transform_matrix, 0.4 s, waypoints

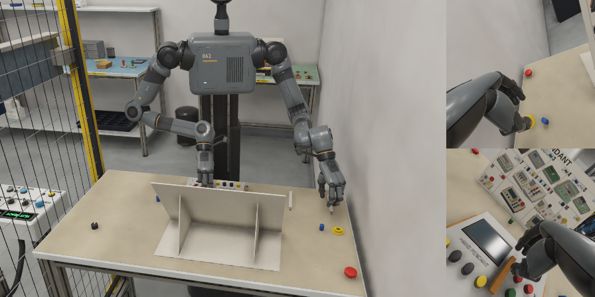R 364 -82 76, -1 0 -100, 100 -7 -1, 26, tips 17 26 124, 25 68 125, 6 68 125, -13 41 67. L 594 326 139, 0 0 -100, -97 -26 0, 35, tips 17 -21 123, 26 -72 125, 6 -72 125, -13 -40 66. Camera 1590 -121 863, -89 7 -45, 8 100 0
right matrix: 0.067 0.998 -0.005 0.364 0.998 -0.067 -0.004 -0.082 -0.004 -0.005 -1.000 0.076; gripper: 0.026; thumb: 0.017 0.026 0.124; index: 0.025 0.068 0.125; middle: 0.006 0.068 0.125; ring: -0.013 0.041 0.067
left matrix: 0.258 -0.966 -0.001 0.594 -0.966 -0.258 -0.003 0.326 0.002 0.002 -1.000 0.139; gripper: 0.035; thumb: 0.017 -0.021 0.123; index: 0.026 -0.072 0.125; middle: 0.006 -0.072 0.125; ring: -0.013 -0.040 0.066

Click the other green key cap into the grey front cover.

right matrix: -0.318 0.948 -0.003 0.428 0.948 0.318 0.001 -0.061 0.002 -0.003 -1.000 0.073; gripper: 0.029; thumb: 0.017 0.023 0.124; index: 0.025 0.070 0.125; middle: 0.006 0.070 0.125; ring: -0.013 0.041 0.066
left index: 0.026 -0.072 0.124
